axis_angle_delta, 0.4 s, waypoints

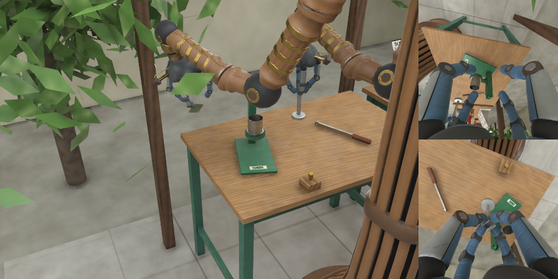R 484 -24 1117, -1 0 -100, 57 82 0, 18, tips 0 -18 178, 20 0 178, 0 19 179, -18 0 179. L 670 338 1119, 2 -33 -95, 67 71 -23, 80, tips 0 50 179, 50 -1 179, 0 -50 179, -50 0 179. Base. Camera -640 1020 1854, 74 -41 -54, -51 -86 -4

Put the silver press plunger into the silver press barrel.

right position: 10.1 11.0 0.5; rotation: -0.02 -0.04 1.00 6.9; gripper: 0.3; thumb: 0.0 0.8 -0.4; index: -1.0 -0.1 -0.5; middle: 0.0 -1.0 -0.6; ring: 1.1 -0.1 -0.6
left position: 0.1 0.1 -0.1; rotation: -0.58 0.80 -0.15 0.1; gripper: 7.9; thumb: 0.0 -0.1 0.0; index: 0.0 0.0 0.0; middle: 0.0 0.0 0.0; ring: 0.0 0.0 0.0
base: 0.0 0.0 0.0
